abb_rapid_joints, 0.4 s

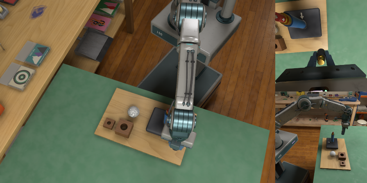R joints -31 53 0 56 0 71 14, 631 352 124, 0 0 -100, -30 95 0, 28. Torso joints 531. Camera 980 495 1172, -36 -33 -87, -63 78 -3
MoveAbsJ [-31.5,53.4,0.4,55.8,-0.5,70.7,14.2], vmax, fine, tool0;
g_MoveTo 27.6;
Set_torso [530.6];

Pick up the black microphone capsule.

MoveAbsJ [-31.7,44.2,-1.8,61.3,1.2,74.6,12.4], vmax, fine, tool0;
g_MoveTo 0.5;
